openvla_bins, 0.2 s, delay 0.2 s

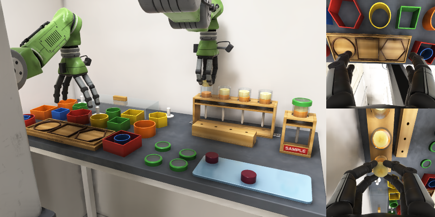R 163 -103 981, 2 95 31, -44 28 -85, 11, tips 19 -14 146, 18 13 146, -18 14 146, -18 -13 146. L -297 -28 903, 2 95 31, 90 12 -43, 126, tips 18 74 147, 18 -74 147, -18 -74 147, -18 74 147. Base. Camera 387, -2 -95 -31

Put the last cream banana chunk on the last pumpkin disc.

128 128 128 128 128 128 19 128 125 129 128 129 128 127 132 130 128 127 128 128 128 128 128 128 128 255 128 128 128 128 128 128 128 128 128 128 128 128 128 128 128
